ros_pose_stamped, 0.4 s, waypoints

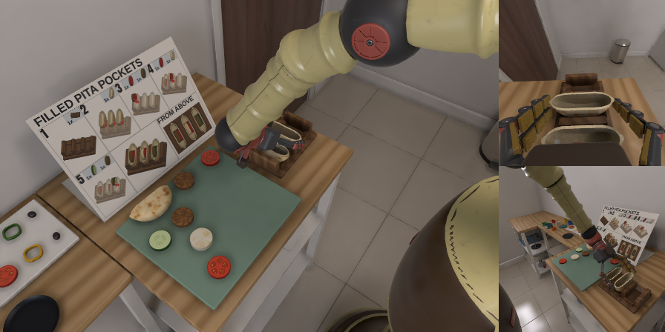R 646 13 862, 23 -73 -64, -96 -29 0, 122. Camera 107 531 1635, 50 -38 -78, -60 -80 0
pose: {position: {x: 0.6460, y: 0.0132, z: 0.8623}, orientation: {x: 0.728, y: -0.538, z: 0.342, w: 0.251}}
gripper: {position: 0.1219}

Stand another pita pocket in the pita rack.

pose: {position: {x: 0.6457, y: 0.0132, z: 0.8595}, orientation: {x: 0.729, y: -0.538, z: 0.342, w: 0.251}}
gripper: {position: 0.1170}
